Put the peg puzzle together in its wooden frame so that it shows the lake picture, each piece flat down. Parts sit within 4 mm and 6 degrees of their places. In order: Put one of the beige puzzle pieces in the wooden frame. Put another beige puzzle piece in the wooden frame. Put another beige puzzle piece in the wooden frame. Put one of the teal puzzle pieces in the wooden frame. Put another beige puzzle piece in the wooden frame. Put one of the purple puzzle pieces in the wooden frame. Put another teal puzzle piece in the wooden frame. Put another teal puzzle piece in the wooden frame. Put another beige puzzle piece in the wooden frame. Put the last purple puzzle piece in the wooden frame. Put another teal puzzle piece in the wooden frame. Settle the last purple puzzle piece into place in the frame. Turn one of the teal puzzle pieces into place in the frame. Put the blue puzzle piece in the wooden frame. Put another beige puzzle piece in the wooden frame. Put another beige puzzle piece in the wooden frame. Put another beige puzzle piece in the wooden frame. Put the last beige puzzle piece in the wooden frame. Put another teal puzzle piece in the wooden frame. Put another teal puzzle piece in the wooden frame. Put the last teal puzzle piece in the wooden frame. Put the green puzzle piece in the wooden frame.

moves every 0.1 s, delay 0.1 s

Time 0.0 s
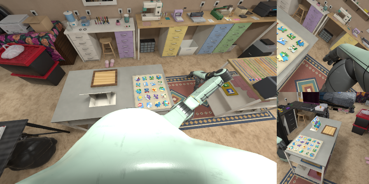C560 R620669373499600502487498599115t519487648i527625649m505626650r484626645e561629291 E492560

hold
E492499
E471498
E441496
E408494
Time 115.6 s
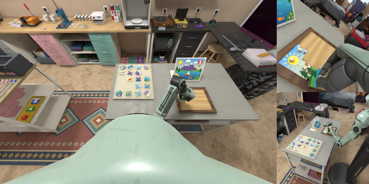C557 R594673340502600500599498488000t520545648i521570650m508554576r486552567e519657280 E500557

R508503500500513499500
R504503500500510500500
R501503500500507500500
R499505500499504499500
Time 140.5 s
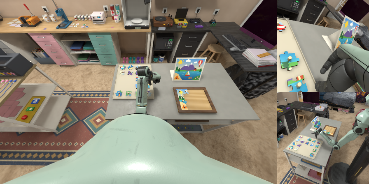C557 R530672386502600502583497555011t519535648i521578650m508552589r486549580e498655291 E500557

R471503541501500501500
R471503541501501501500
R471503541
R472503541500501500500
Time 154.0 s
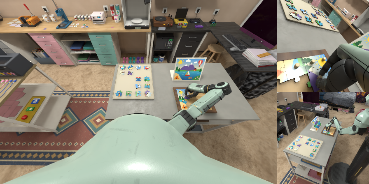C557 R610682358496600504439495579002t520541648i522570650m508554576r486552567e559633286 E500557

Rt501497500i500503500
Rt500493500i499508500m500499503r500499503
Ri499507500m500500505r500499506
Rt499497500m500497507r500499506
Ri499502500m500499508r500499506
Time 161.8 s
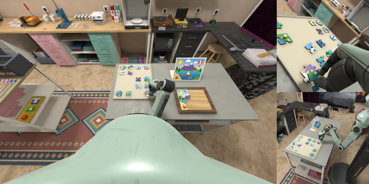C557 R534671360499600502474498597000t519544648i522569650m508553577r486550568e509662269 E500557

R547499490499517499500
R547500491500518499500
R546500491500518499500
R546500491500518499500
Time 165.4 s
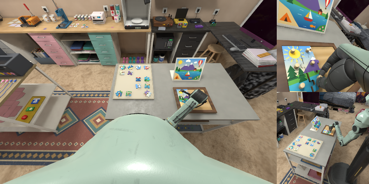C557 R611680341502600503577497564000t520544648i522569650m508554576r486551567e526659269 E500557

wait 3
R499501499500501500500
hold
R499501499500501500500
R499502500
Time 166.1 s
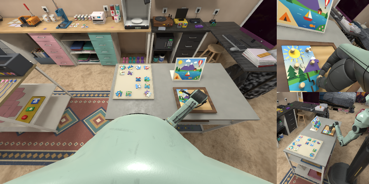C557 R612680341502600503577497564000t520544648i522569650m508554576r486551567e526659269 E500557

hold
R498502500
R498502500
R499503501
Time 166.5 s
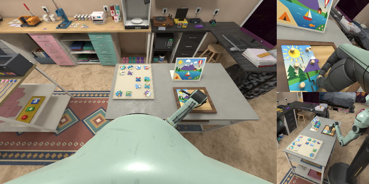C557 R611681341502600503577497563000t520544648i522569650m508554576r486551567e525659269 E500557

R499503501
R499502500
R498502500
R498502500
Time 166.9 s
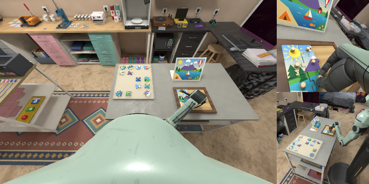C557 R612681341502600503577497563000t520544648i522569650m508554576r486551567e525659268 E500557

R499502500
R499502500
R499502500
R499502500
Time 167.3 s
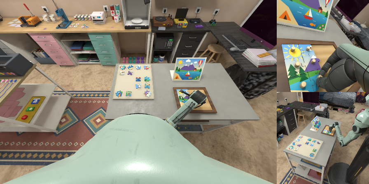C557 R611682341502600503577497563000t520544648i522569650m508554576r486551567e525659268 E500557

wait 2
Rt501506498i500495498
Rt500499500i500499500
Ri500501500
hold
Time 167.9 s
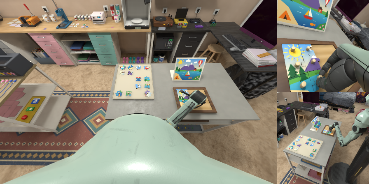C557 R612682341502600503577497563001t520542648i522570650m508554576r486551567e525659268 E500557

Rt500499500i500501500
Ri500501500
Rt500495500i499505500m500500501r500500501
Rt500493500i499507500m500501504r500498506
Rm500499508r500497509
Ri499502500m500496507r500497508
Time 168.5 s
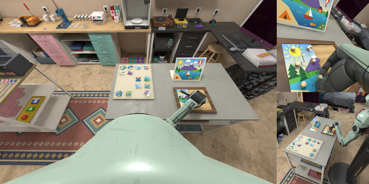C557 R612682341502600503577497563010t520537648i521576650m508554579r486550571e525659268 E500557

Rm500499507r500499506
Rm499500506r500500504
hold
Ri500501500
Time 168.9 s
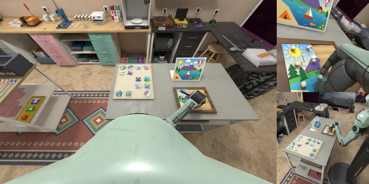C557 R612682341502600503577497563011t520535648i521577650m508552588r486548579e525659268 E500557

Rr500500501
hold
R499498500
R499495500
R498491500
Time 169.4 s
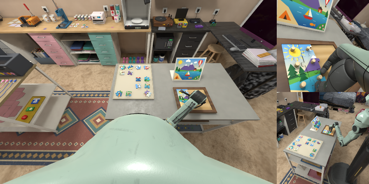C557 R612681341502600503577497563011t520535648i521578650m508552589r486548580e525659268 E500557

R498488500
R495486503500498499500i500499500
R488486506500495500500
R478488511500493500500
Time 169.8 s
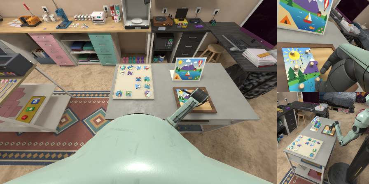C557 R609675342503600503575496566011t520535648i521578650m508552589r486548580e526658270 E500557

R466492517500492500500
R458496521500492500500
R455498522499493500500
R455499522499494501500
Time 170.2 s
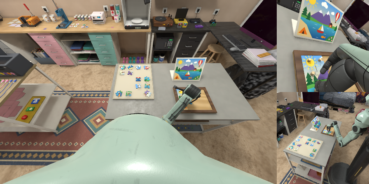C557 R593672350503600503567496574011t520535648i521578650m508552589r486548580e521659271 E500557

R456499523500495501500
R457500523500495501500
R457500524500494501500
R457500524500494500500
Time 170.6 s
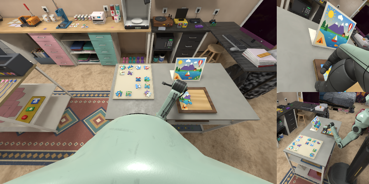C557 R574672361502600503561497579011t520535648i521578650m508552589r486548580e515660273 E500557

R458500524500494500500
R458499525500494501500
R459497527500493501500
R460496529500493501500
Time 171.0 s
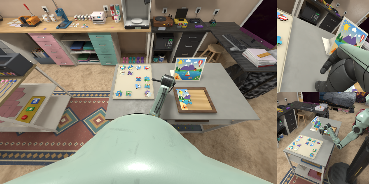C557 R556671372502600503553497585011t520535648i521578650m508552589r486548580e510660278 E500557

R460495530500493500500
R461495530500493500500
R462494530500492501500
R464493531500492501500
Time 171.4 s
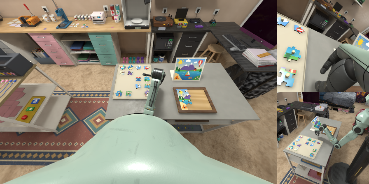C557 R539668385501600502543498590011t520535648i521578650m508552589r486548580e507656287 E500557

R464492532501493500500
R464492532501493500500
R464492532500493500500
R465492532500493501500
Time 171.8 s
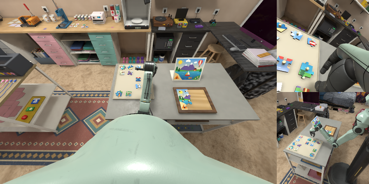C557 R523664400501600502533498594011t520535648i521578650m508552589r486548580e503651297 E500557

R466491534501493501500
R467491535501493500500
R468491534501493500500
R468491534500493500500
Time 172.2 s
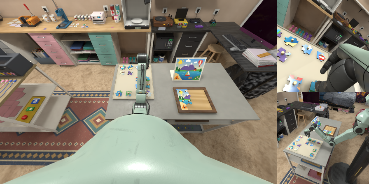C557 R508660415501600502523498597011t520535648i521578650m508552589r486548580e498643309 E500557

R469491536501493500500
R469491537501493501500
R469490538501493501500
R471489538501493500500
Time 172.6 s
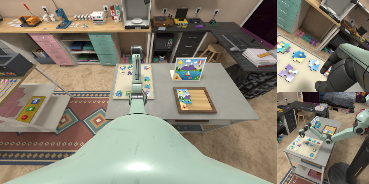C557 R495655431500600501512499599011t520535648i521578650m508552589r486548580e493631322 E500557

R472489537501494500500
R476491533501495500500
R480493528501495500500
R485494523502496501500
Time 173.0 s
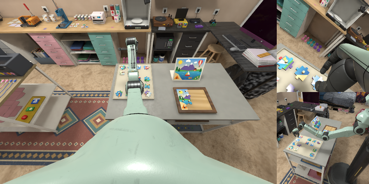C557 R484651446501600500504500600011t520535648i521578650m508552589r486548580e489615332 E500557

R489495519502497501500
R491497515501498500500
R493498512501498500500
R494499509
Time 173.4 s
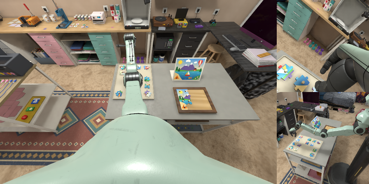C557 R479649453500600501499499600011t520535648i521578650m508552589r486548580e487605337 E500557

R496499507501499500500
R496499506
R497500505500499500500
R497501503
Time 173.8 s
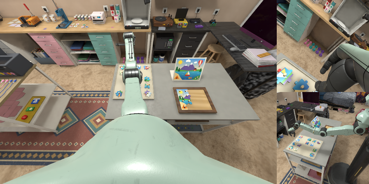C557 R478648455500600502498498600011t520535648i521578650m508552589r486548580e486601339 E500557

hold
R499501501
hold
hold
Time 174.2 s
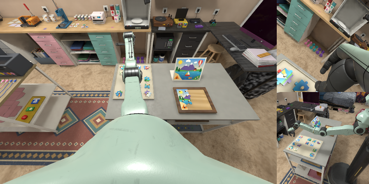C557 R478648456500600502498498600011t520535648i521578650m508552589r486548580e486600339 E500557

R499503500
R499508500e507509500
R499515501e507516500
R499522501e507522500
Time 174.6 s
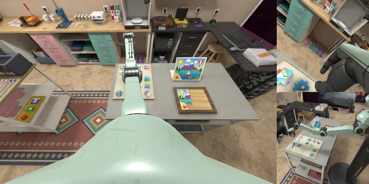C557 R478648456500600502498498600011t520535648i521578650m508552589r486548580e486600339 E500557

R499526501e507524500
R499530500e507525499
R499525500e507523499
R499522501e506522500
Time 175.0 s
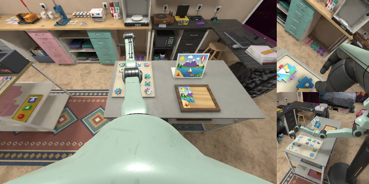C557 R478650455500600502498498600011t520535648i521578650m508552589r486548580e487601339 E500557

R499522501e506522500
R499522500e506522500
R499520501e506521500
R499521501e506522500
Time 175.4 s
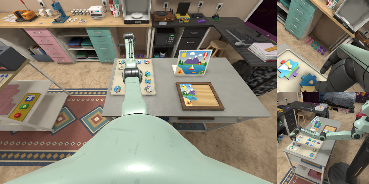C557 R478650456500600502498498600011t520535648i521578650m508552589r486548580e487601339 E500557

R499522500e506523500
R499519500e506522500
R499513501e506517501
hold
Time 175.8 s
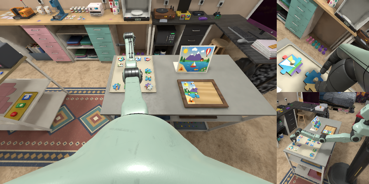C557 R478648456500600502498498600011t520535648i521578650m508552589r486548580e487600339 E500557

R499501500
hold
hold
hold
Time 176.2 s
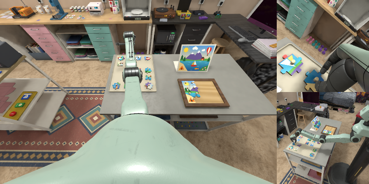C557 R478647456500600502498498600011t520535648i521578650m508552589r486548580e487600339 E500557

R498505501
R498507502
R499509502
R499509502
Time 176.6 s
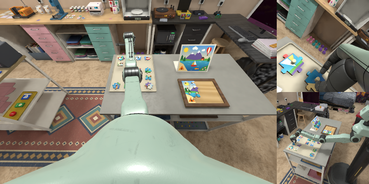C557 R478649456500600502498498600011t520535648i521578650m508552589r486548580e487600340 E500557

R499509501
R499508500
R499507500
R499505501
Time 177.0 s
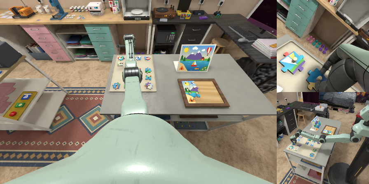C557 R478653456500600502498498600011t520535648i521578650m508552589r486548580e487600339 E500557

R499503501
R499502500
hold
hold
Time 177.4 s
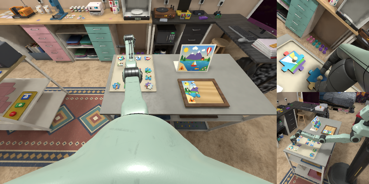C557 R478653456500600502498498600011t520535648i521578650m508552589r486548580e487600339 E500557

Rt500501500
R499501501500501501500t500504500i500496500
hold
R500501500500500500500i500496500
R499501500t499503500i500496500
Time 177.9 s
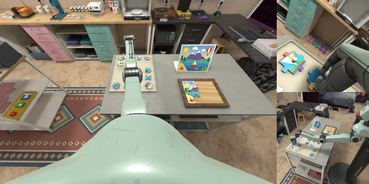C557 R478653456499600502498498600006t520538648i521574650m508552589r486548580e487601339 E500557

Rt499503500i500496500
Rt500503500i501496500
Rt500503500i500495500
Rt500504500
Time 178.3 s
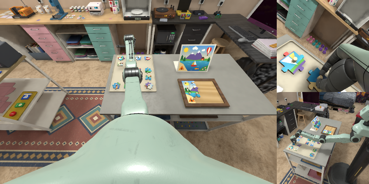C557 R478653456499600502498498600001t519541648i522570650m507552589r486548580e487601339 E500557

R499499500t500501499i500498499
R500498500t501506498i501494497m500500498r500501498
R500498501t502511497i502489496m501500496r500500496
R499499501t502512496i502489496
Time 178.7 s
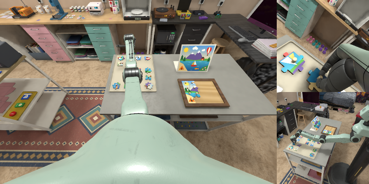C557 R478652456499600502498498600000t519542648i522568650m508553587r486549578e487600339 E500557

Rm500500496r500500496
Ri502489496m500500496r500500497
Rt501511497m500500496r500500497
Rm500500496r500501497
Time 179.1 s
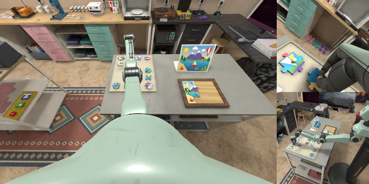C557 R478651456499600502498498600000t519543648i522568650m508553582r486548573e487600339 E500557

R499497500e506495500
R499491500m500500496r500501497e506489500
R499484501e506483500
R499479500m500501497r500501497e506481501
